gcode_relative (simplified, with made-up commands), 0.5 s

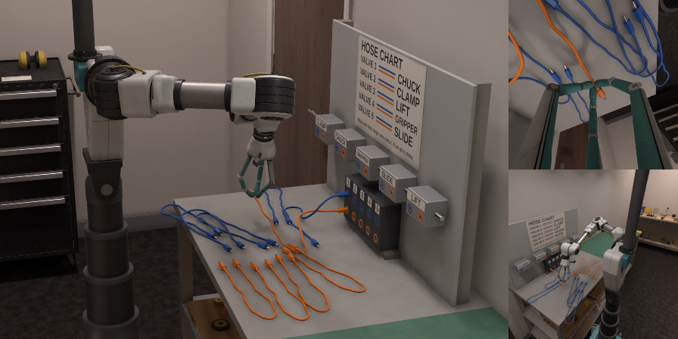R 450 22 97, -2 28 -96, -55 80 24, 1, tips 0 -5 199, 9 4 197, -5 2 198. Base. Camera -233 -2191 1025, 28 90 -34, 96 -29 1

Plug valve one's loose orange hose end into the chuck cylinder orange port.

G91 G1 X55.6 Y-14.8 Z61.9 A0.1 B0.1 C-28.4 S0.0
M100 (index) -1.2 0.2 -0.7
